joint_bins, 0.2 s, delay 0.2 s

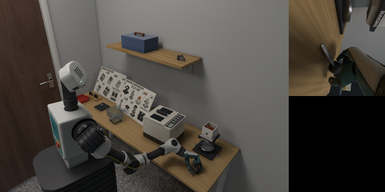R joints 33 -1 55 -58 -58 13, 598 -360 787, -13 -76 -64, 99 -17 0, 39, tips 15 10 124, 15 84 125, 6 43 73, -10 40 65, -22 40 57. Torso joints 318. Base. Camera -196 -887 1804, 52 71 -48, 80 -59 0

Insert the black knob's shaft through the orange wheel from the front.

126 134 146 164 122 118 106 128 128 128 128 128 128 128 128 128 128 128 128 129 128 129 128 128 128 128
